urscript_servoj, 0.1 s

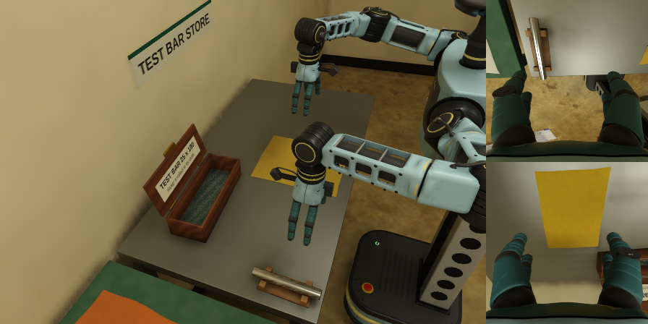R joints 103 4 -83 71 -80 101 159, 474 42 250, 0 0 -100, 0 100 0, 112, tips 19 -66 131, 19 66 131, -19 66 131, -19 -66 131. L joints 40 112 -37 116 -73 88 -78, 338 459 198, 0 0 -100, 0 -100 0, 112, tips 19 66 131, 19 -66 131, -19 -66 131, -19 66 131. Torso joints 655. Base. Camera 211 994 849, 36 -66 -66, -90 -42 -7
servoj([1.7985, 0.0666, -1.4552, 1.2413, -1.3958, 1.7662, 2.7752]) # right
rq_move(0) # right
set_thumb([0.019, -0.066, 0.131]) # right
set_index([0.019, 0.066, 0.131]) # right
set_middle([-0.019, 0.066, 0.131]) # right
set_ring([-0.019, -0.066, 0.131]) # right
servoj([0.7054, 1.9550, -0.6414, 2.0308, -1.2666, 1.5296, -1.3599]) # left
rq_move(0) # left
set_thumb([0.019, 0.066, 0.131]) # left
set_index([0.019, -0.066, 0.131]) # left
set_middle([-0.019, -0.066, 0.131]) # left
set_ring([-0.019, 0.066, 0.131]) # left
set_torso([0.655])
set_base([0.000, 0.000, 0.0000])

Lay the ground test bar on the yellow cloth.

servoj([1.8003, 0.0730, -1.4530, 1.2563, -1.3945, 1.7659, 2.7846]) # right
servoj([0.7126, 1.9662, -0.6480, 2.0391, -1.2609, 1.5246, -1.3613]) # left
set_base([0.021, -0.004, 0.0297])
